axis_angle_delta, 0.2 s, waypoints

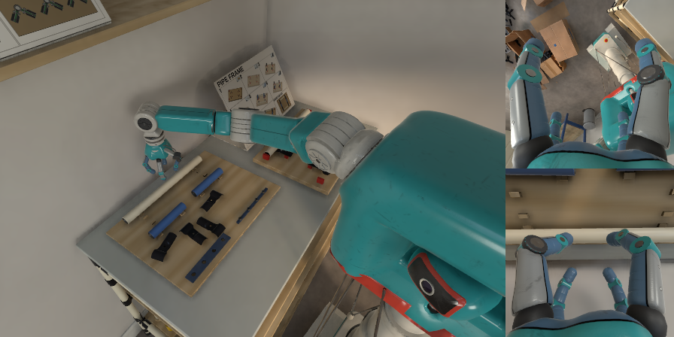R 136 -806 903, -1 0 -100, 80 -60 -1, 58, tips 0 -36 123, 36 0 123, 0 36 123, -35 0 123. L 424 -16 1391, -1 0 -100, 0 -100 0, 126, tips 0 73 123, 73 0 123, 0 -73 123, -73 0 123. Base. Camera 466 -95 1616, -53 -48 -70, -68 73 0

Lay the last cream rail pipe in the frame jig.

right position: -0.5 0.0 0.1; rotation: 0.24 -0.90 -0.37 0.2; gripper: 5.8; thumb: 0.0 0.0 0.0; index: 0.0 0.0 0.0; middle: 0.0 0.0 0.0; ring: -0.1 0.0 0.0
left position: -0.6 0.0 0.2; rotation: 0.06 -0.96 -0.26 0.2
base: 0.8 -0.1 1.1
